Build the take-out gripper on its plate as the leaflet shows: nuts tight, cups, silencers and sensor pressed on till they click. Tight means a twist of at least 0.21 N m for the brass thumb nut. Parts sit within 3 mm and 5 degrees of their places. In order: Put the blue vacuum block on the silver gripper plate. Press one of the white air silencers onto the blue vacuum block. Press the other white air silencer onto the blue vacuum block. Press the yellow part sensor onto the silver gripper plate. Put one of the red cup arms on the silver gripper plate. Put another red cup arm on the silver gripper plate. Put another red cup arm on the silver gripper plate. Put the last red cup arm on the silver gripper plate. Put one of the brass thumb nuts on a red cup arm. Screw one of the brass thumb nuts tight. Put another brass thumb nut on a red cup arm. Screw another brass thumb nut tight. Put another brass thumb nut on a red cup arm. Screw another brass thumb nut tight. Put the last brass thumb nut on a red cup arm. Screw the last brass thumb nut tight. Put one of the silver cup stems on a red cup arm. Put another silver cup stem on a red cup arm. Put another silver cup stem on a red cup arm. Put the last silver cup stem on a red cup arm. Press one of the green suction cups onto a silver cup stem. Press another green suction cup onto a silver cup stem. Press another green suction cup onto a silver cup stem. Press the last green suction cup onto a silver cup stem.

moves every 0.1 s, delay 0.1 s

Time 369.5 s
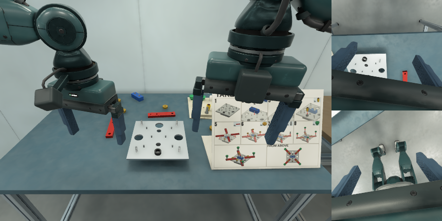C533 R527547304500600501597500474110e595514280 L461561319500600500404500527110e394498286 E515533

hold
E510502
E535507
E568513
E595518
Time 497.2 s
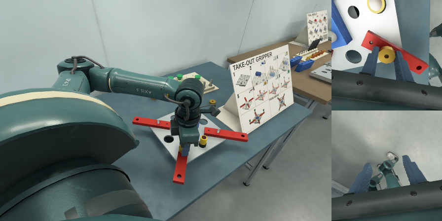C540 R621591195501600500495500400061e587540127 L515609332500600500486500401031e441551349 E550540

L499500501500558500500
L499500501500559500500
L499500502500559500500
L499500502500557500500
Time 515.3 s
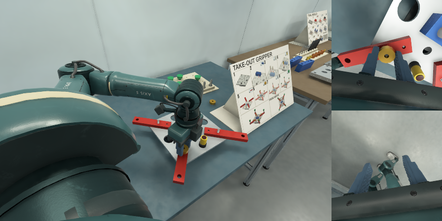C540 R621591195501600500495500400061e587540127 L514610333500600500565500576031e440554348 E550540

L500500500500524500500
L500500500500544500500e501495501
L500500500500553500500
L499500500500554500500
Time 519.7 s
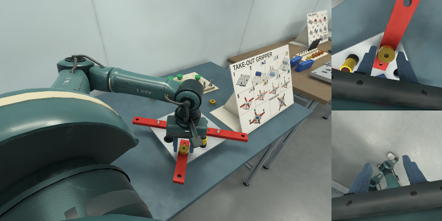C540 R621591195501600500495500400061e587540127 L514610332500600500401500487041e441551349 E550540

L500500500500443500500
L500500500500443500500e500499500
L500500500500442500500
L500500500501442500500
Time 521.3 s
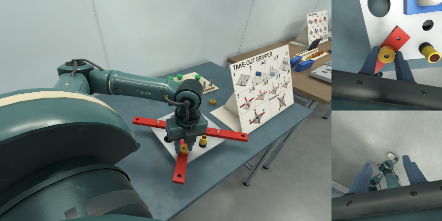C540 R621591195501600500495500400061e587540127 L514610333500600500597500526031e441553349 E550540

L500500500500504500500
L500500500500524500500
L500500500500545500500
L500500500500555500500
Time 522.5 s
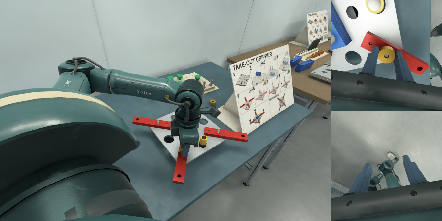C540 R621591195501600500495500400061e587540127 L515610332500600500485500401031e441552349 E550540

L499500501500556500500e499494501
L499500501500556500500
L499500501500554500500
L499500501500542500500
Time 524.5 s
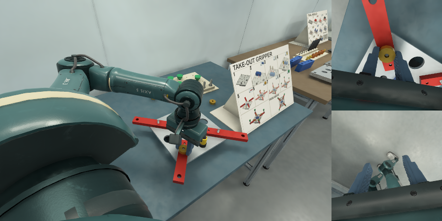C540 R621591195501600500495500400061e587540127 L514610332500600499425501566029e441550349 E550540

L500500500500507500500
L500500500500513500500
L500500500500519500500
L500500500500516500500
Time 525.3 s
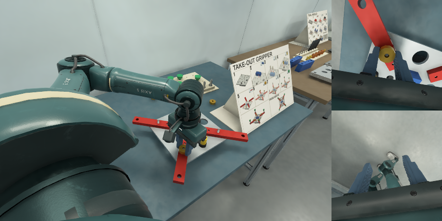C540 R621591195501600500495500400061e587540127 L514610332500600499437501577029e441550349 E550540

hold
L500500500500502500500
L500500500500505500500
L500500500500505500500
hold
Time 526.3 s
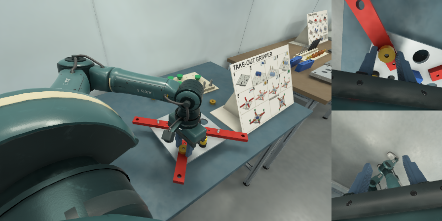C540 R621591195501600500495500400061e587540127 L514610332500600499440501580041e441550349 E550540

L493482504500494500500
L486482511500486500500
L474488520500475500500
L464496527500465500500
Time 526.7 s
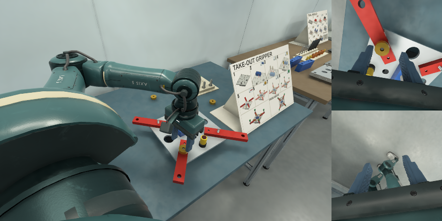C540 R621591195501600500495500400061e587540127 L509602336500600500428501570052e433545346 E550540

L458502532500459500500
L456506534500456500500
L454508534500455500500
L454509533500455500500
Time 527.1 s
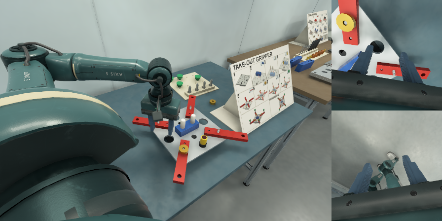C540 R621591195501600500495500400061e587540127 L491603350501600500401501513052e416537335 E550540

L454509533500455501500e477488478
L454508534500456501500
L455507534500456500500
L454506534500455500500
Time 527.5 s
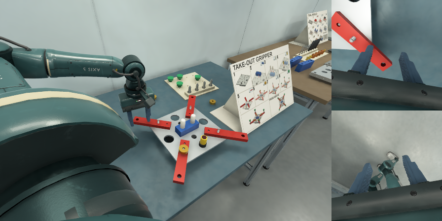C540 R621591195501600500495500400061e587540127 L471607364501600500416500447052e408532327 E550540

L454505534501455500500
L454506532501455501500
L455507532500455501500
L456507532500456500500
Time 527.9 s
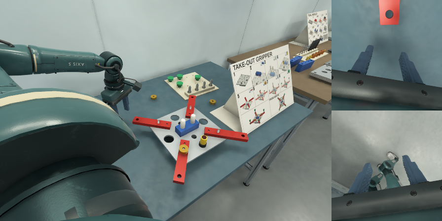C540 R621591195501600500495500400061e587540127 L450609379500600500471500404052e406529324 E550540

L455507532500456500500e503506505
L454507533501455500500e505508508
L455507533501456500500e509509513
L455509532500456501500e513512516
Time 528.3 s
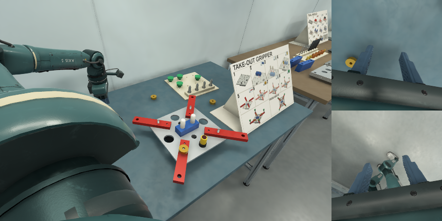C540 R621591195501600500495500400061e587540127 L430613394501600500539500408052e409532328 E550540

L461509528500461501500
L468509524501467501500
L477509518501476501500
L486509512500485500500
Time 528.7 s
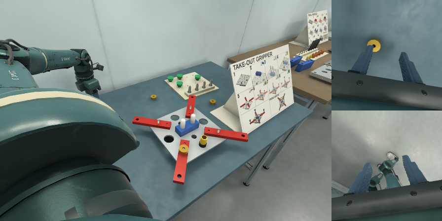C540 R621591195501600500495500400061e587540127 L414616406500600500582500443052e416538335 E550540

L494506506500493500500
hold
hold
hold
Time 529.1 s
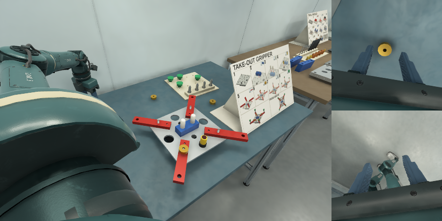C540 R621591195501600500495500400061e587540127 L411618408500600500587500452052e418540337 E550540

L499506499
L497512497
L496517497
L496520498
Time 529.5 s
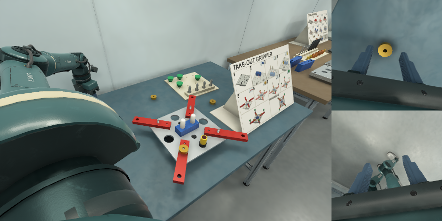C540 R621591195501600500495500400061e587540127 L410622408500600500587500451052e419541338 E550540

L498517499
L499511500
L500506500
hold
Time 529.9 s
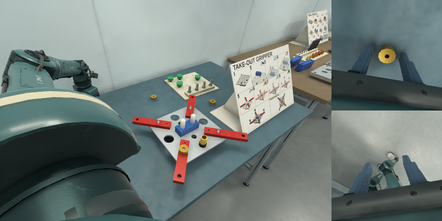C540 R621591195501600500495500400061e587540127 L409628407500600500587500451052e421543339 E550540

hold
L500499500500500500460
L500499500500500500460
L500500500500500500460
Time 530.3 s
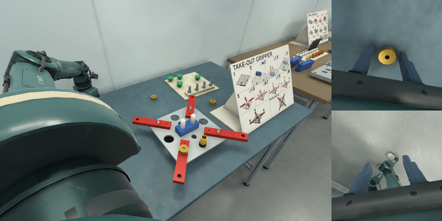C540 R621591195501600500495500400061e587540127 L409628407500600500587500451042e421543339 E550540

L500500500500500500463
hold
hold
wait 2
L500497500
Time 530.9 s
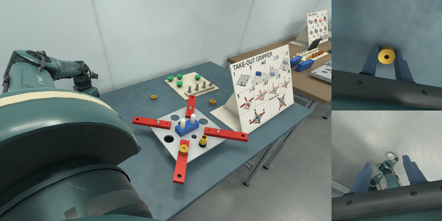C540 R621591195501600500495500400061e587540127 L409628407500600500587500451030e421543339 E550540

L501493500
L507489498500498500500
L515486495500495500500
L528483490500491500500
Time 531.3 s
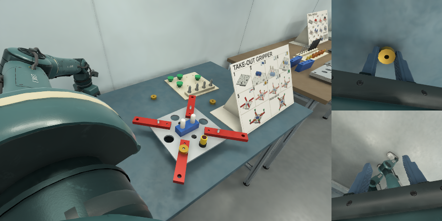C540 R621591195501600500495500400061e587540127 L413624406500600500589500454030e417540337 E550540

L541482484500487500500
L551482480500484500500
L556483478500482500500
L558484477499481500500
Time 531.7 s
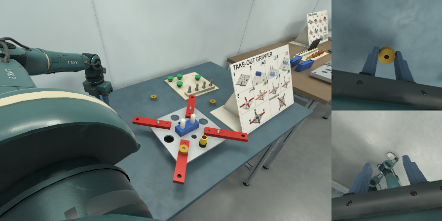C540 R621591195501600500495500400061e587540127 L434616398499600501597501476030e411533331 E550540

L559484477499481499500e498503499
L560484477499482499500e503506503
L561484478500481500500
L559486478499481500500
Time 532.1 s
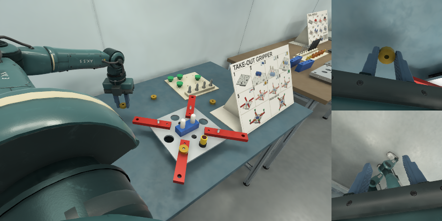C540 R621591195501600500495500400061e587540127 L460609388499600501600501504030e413535332 E550540

L558486479500481499500
L559486478500481500500
L560486477499481500500
L560486477499481500500
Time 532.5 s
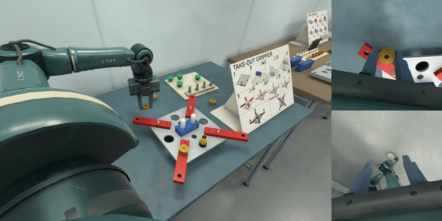C540 R621591195501600500495500400061e587540127 L486602379499600500595501532030e422540340 E550540

L561484476500481500500
L560483476500482499500e541510521
L558483477500482499500
L557483478500481500500
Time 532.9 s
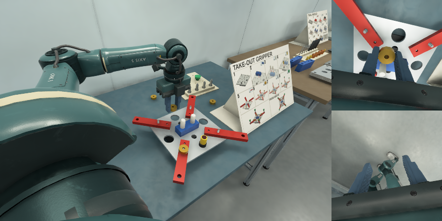C540 R621591195501600500495500400061e587540127 L513595368499600500582500557030e440546349 E550540

L558485478500481500500
L559489478500481500500
L558495478500482500500
L547509482500485499500
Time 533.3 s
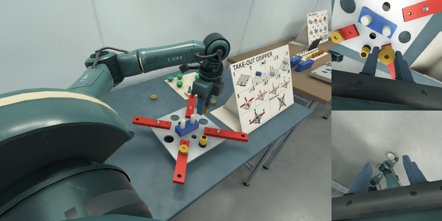C540 R621591195501600500495500400061e587540127 L538591358499600500562501578030e465549354 E550540

L534522487500489499500
L519525494500494499500
L507522499
L501517500500499500500
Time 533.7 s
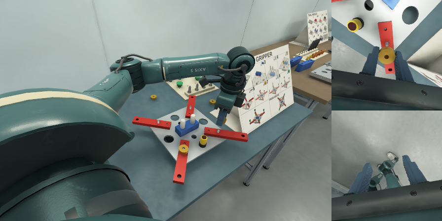C540 R621591195501600500496500400061e587540127 L548600355499600500554501584030e474554353 E550540

L500512500
L500508500
L499505500
L499502500
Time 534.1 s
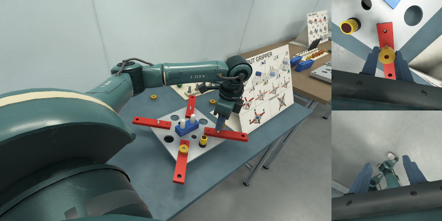C540 R621591195501600500495500400061e587540127 L548604355499600500553501585030e474555352 E550540

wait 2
L500501500
L500503500
L500504500
L500504500
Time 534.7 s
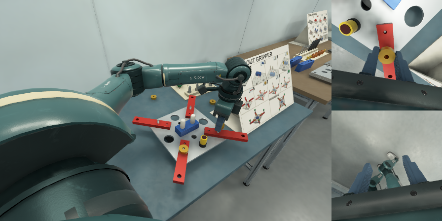C540 R621591195501600500495500400061e587540127 L548605355499600500553501585030e473556352 E550540

L500505500
L500505500
L500505500
L500505500
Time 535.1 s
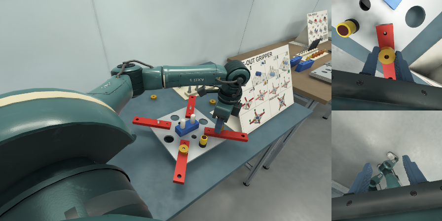C540 R621591195501600500495500400061e587540127 L548607355499600500553501585030e473556352 E550540

L500505500
L500505500
L499504500
hold
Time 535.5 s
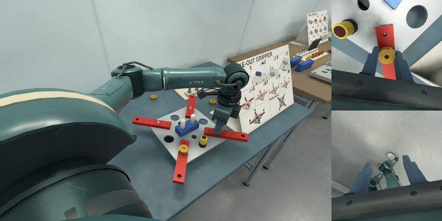C540 R621591195501600500495500400061e587540127 L548609355500600500553500585030e473557352 E550540

hold
L499503500500525500500
L499503500500550500500e499493502
L499504500500557500500
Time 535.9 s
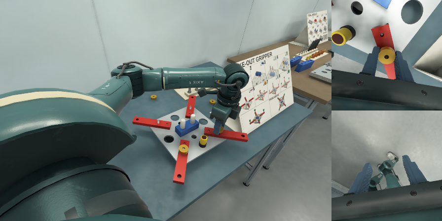C540 R621591195501600500495500400061e587540127 L548609355500600500573500568030e473557352 E550540

L499504499500558500500
L499504499500559501500
L499504499500560501500
L499503499500560501500
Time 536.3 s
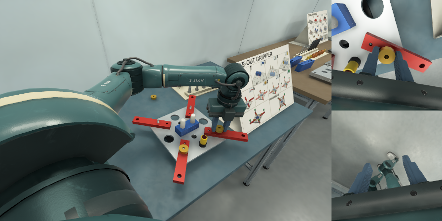C540 R621591195501600500495500400061e587540127 L549609355500600501597500476030e473554353 E550540

L499503499499558501500
L499503500500559501500
L499503500500559501500
L499503500500559501500
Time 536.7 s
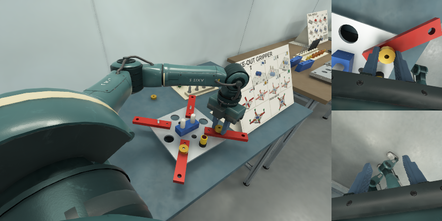C540 R621591195501600500495500400061e587540127 L549609354500600501542501409029e473553353 E550540

L499503500500559501500
L499503500500559501500
L499503500500559501500
L499503500500558501500
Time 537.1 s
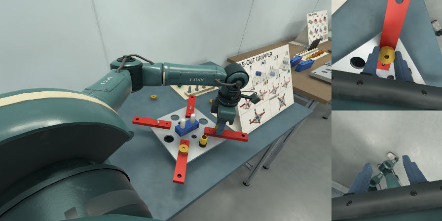C540 R621591195501600500495500400061e587540127 L549609354501600500456500410029e473552353 E550540

L499503500500559501500e501494501
L499503500500559501500
L498503500500559501500
L498503500500559500500
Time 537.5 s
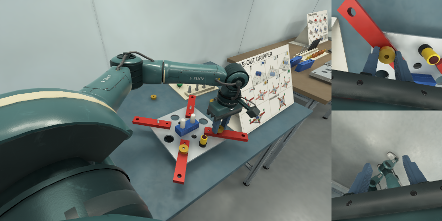C540 R621591195501600500495500400061e587540127 L548609354501600500402500478029e473550353 E550540

L498503500500559500500
L498503500500558501500
L498504500500559501500
L499504500500560500500
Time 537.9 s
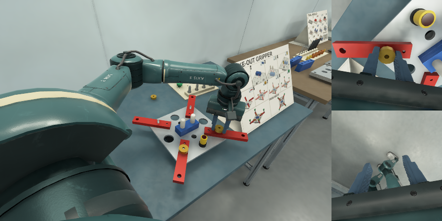C540 R621591195501600500495500400061e587540127 L548609354500600500421500562029e473549354 E550540

L499504500500555500500
L498504500500534500500
hold
hold
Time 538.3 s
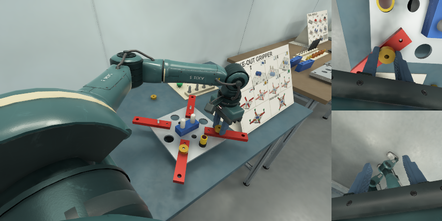C540 R621591195501600500495500400061e587540127 L548609354500600500463500593029e473549354 E550540

hold
L500500500
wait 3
L500500500500500500514
L500500500500500500512
hold
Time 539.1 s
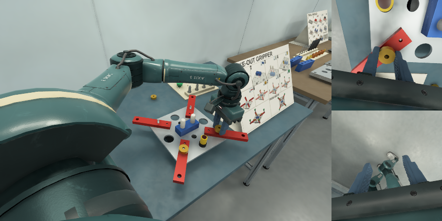C540 R621591195501600500495500400061e587540127 L548609354500600499463500593037e473549353 E550540

hold
L500501500500492500500
L499502500500471500500
L499502500500453500500
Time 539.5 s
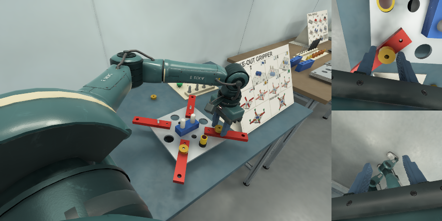C540 R621591195501600500495500400061e587540127 L548610354500600499453500588041e473549353 E550540

L499501501500446500500
L500500500500445500500
L500500500500446500500
L500500500500446500500
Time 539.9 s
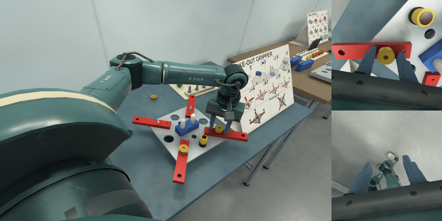C540 R621591195501600500495500400061e587540127 L548610354500600500403500526041e473551353 E550540

L500500500500446500500
L500500500500446500500
L500500500500446500500
L500500500500446500500e501500500
